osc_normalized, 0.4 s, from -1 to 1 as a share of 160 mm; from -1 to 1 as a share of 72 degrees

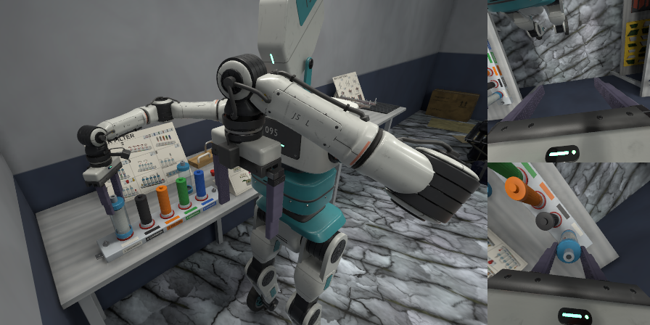R 535 -367 971, 0 0 -100, 75 67 0, 56. L 406 170 1186, 0 0 -100, 0 100 0, 128. Base. Camera 669 468 1516, -58 -66 -48, -74 67 -2

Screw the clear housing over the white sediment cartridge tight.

[-0.001, -0.001, 0.004, 0.000, 0.000, -0.576, 0.16, 0.000, 0.000, 0.000, 0.000, 0.000, 0.000, -1.00, 0.000, 0.000, 0.000]
